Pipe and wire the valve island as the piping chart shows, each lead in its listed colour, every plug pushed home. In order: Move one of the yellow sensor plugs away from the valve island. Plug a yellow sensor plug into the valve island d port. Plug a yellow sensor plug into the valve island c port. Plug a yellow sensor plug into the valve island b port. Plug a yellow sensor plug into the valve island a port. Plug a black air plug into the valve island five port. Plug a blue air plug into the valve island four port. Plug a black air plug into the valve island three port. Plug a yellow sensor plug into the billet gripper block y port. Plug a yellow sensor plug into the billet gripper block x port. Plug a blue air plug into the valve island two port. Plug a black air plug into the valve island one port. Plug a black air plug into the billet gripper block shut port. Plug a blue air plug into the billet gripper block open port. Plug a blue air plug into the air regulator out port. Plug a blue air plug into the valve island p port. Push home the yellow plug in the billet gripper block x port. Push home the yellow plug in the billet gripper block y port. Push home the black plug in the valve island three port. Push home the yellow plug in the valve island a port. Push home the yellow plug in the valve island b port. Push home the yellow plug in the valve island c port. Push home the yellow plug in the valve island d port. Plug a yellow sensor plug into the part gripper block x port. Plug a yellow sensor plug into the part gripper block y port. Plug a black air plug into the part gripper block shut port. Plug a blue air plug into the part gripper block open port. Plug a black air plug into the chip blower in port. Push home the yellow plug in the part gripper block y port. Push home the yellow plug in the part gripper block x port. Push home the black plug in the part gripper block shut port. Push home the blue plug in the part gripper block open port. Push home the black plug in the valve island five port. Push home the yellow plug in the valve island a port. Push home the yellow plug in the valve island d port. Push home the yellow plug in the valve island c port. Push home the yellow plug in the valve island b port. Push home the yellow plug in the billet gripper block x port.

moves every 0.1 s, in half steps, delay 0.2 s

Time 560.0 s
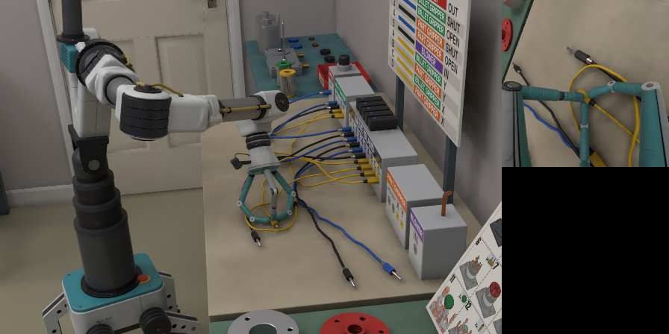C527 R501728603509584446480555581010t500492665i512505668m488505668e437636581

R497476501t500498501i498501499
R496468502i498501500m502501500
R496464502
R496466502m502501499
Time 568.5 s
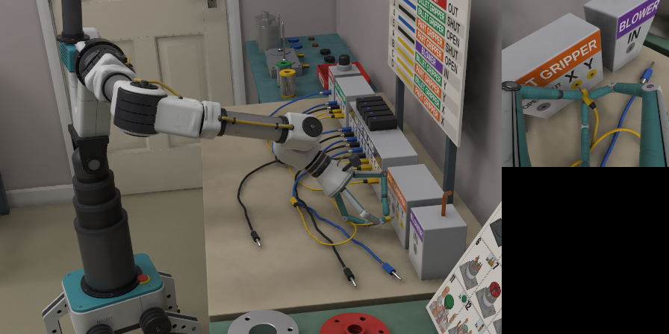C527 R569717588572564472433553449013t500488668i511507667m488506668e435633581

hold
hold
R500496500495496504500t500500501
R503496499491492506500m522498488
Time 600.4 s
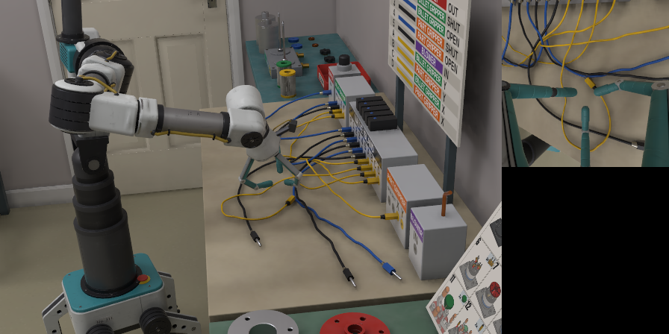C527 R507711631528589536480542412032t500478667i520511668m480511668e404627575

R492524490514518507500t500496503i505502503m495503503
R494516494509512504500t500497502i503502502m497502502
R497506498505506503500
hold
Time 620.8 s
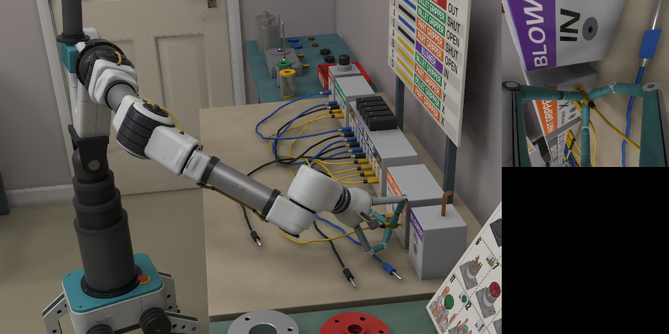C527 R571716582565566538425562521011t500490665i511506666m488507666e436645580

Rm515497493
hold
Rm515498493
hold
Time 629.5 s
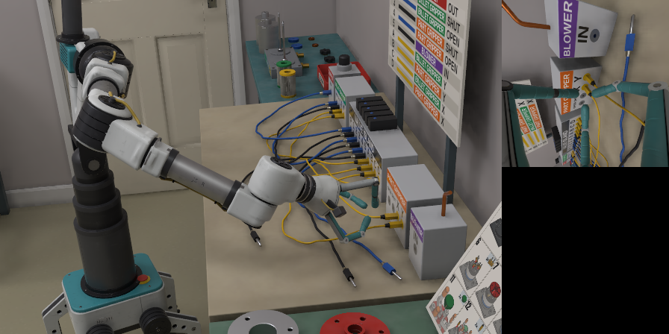C527 R559702578576557533435571528026t500481667i517510667m483510667e416637575

hold
R487494498t500498500i502501500m499501500
R477492494500502500500
R465490488499506502500
R458488484498510503500
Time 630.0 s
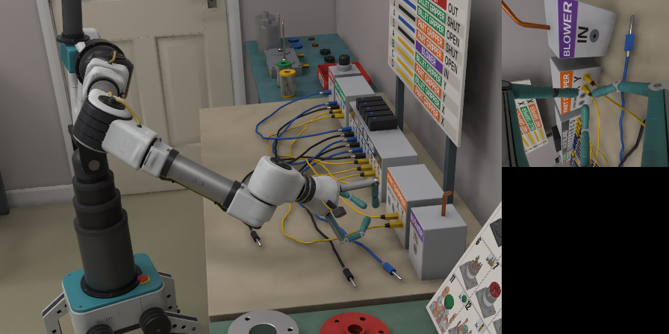C527 R558702578575557533435571528028t500479668i518510667m482510667e416637575

R460492485497516508500
R465496484496522509500
R476502486494530513500
R486508488493534514500
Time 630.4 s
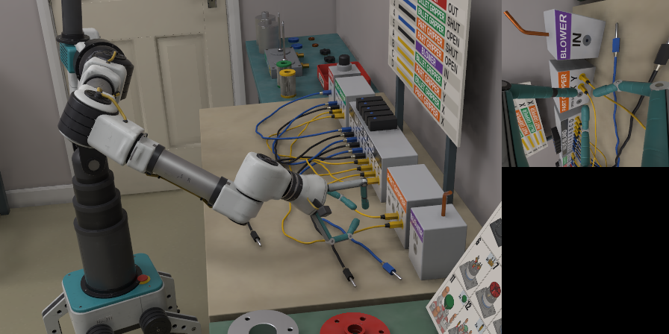C527 R552701574576559527435569531030t500478667i519511667m482511667e409634575

R491510489492538516500
R494510491492538516500
R493508488491538518500
R495508489491538518500
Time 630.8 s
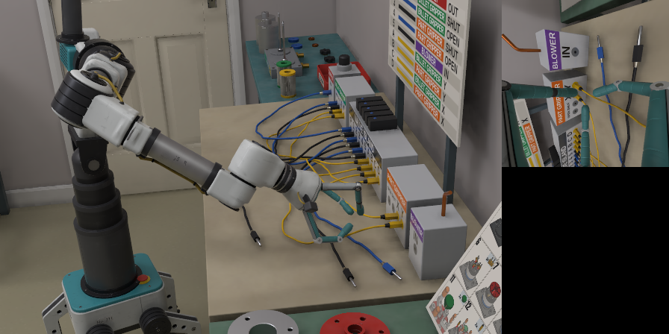C527 R550704570574566509437565542030t500478667i519511667m482511667e408624576

R495508489491538518500
R495508489492538516500
R494510491492538516500
R494510491493538517500
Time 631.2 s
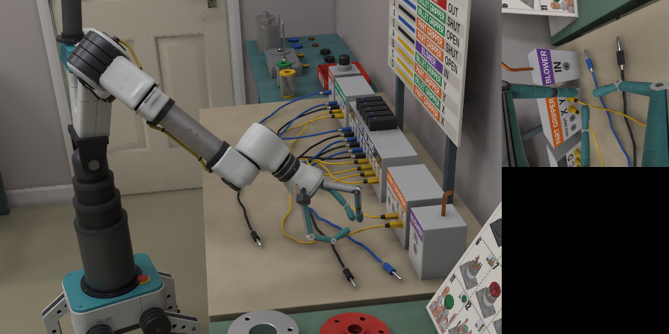C527 R549707566567574489441561553030t500478667i519511667m482511667e417607583

R494510491496538517500
R494510491498538518500
R495510489501538517500
R495510489502538518500
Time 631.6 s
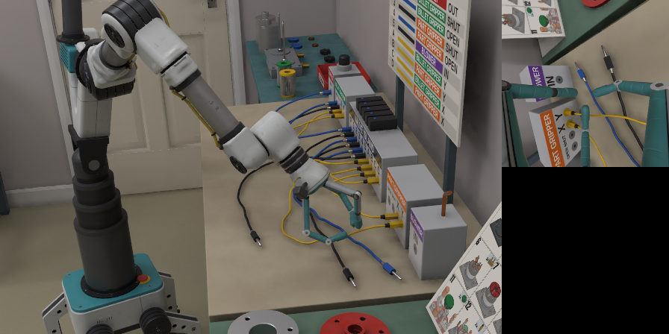C527 R547709563554579472448558563030t500478667i519511667m482511667e434592597

R497510491504538519500
R495510489504538519500
R496510492505538518500
R496510492505538518500
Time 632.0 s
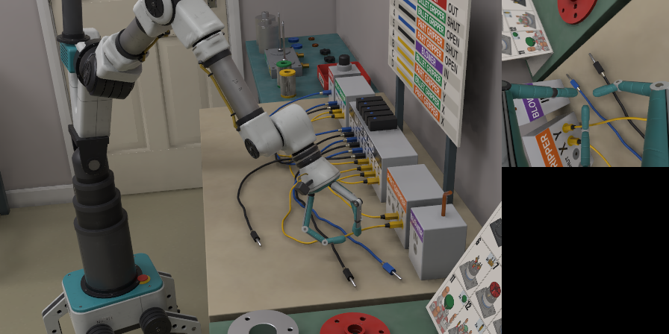C527 R545712559538585463458551575030t500478667i519511667m482511667e453585615

R496510492505538518500e600552598
R496508492503538517500e581560569
R494508491503534517500e563562542
R492506490502530516500e547558520
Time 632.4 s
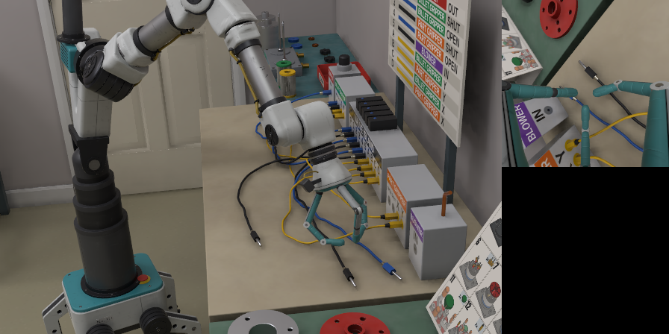C527 R543715557519589459471545585030t500478667i519511667m482511667e471588635

R493504493502522511500e535548509
R495502497502516508500e524540499
hold
hold
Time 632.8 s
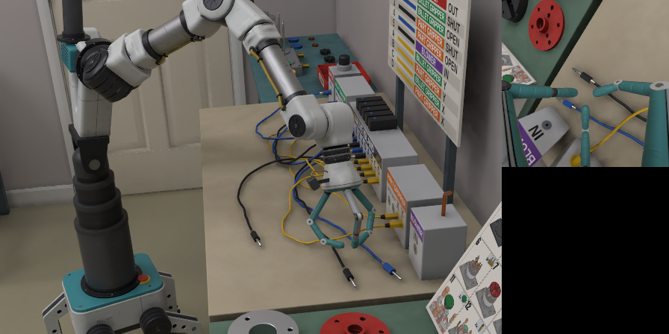C527 R542717555505591458483542589030t500478667i519511667m482511667e479596642

hold
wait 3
R497494501
R496492499
R494488498501500498500
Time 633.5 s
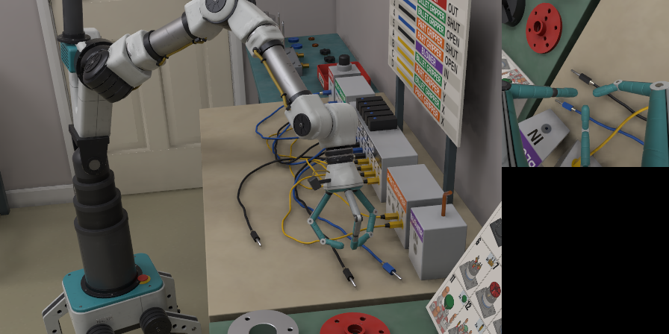C527 R541717555503591459484541590030t500478667i519511667m482511667e480598642

R491484496501502498500
R487480494504502498500e490498476
R484478492e486496471
R482474491506502499500e480492465
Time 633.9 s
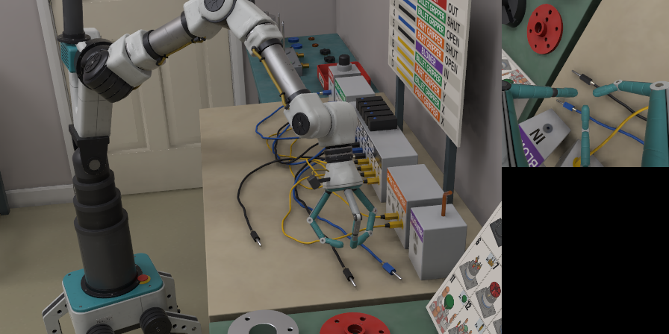C527 R541716555503591459485541590030t500478667i519511667m482511667e480597641

R479470488506504499500e477490463
R476466486507504497500e472486459
R471466486507504497500e468486454
R468466483508504498500e463486451
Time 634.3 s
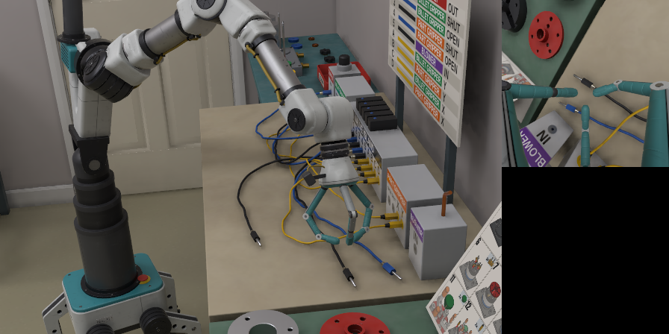C527 R538713553503592462486538591030t500478667i519511667m482511667e476593637

R465466484508504498500e461488447
R460468481508506498500e456488444
R456470480510506499500e450490442
R451474479511506498500e446494437
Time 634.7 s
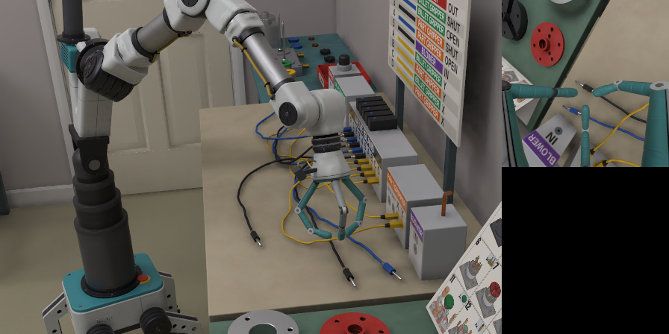C527 R533707551504594466489534593030t500478667i519511667m482511667e468588630

R448478480513506499500e442498435
R446482480513506499500e439502430
R445486482512504501500e437508429
R443494484512504501500e435514428
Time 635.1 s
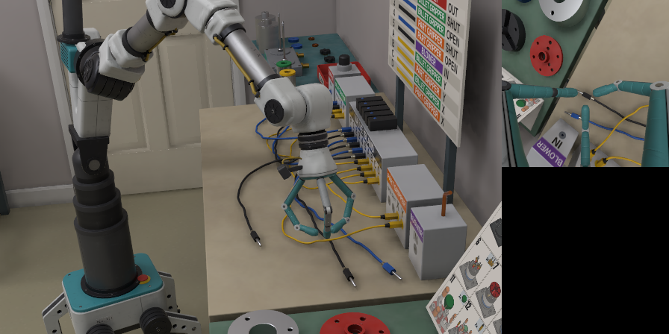C527 R526703547504596472493528596030t500478667i519511667m482511667e458585621

R442500485512504501500e434522429
R444506487512504501500e435528428
R445512489512504501500e437536429
R448518492512502501500e439544430
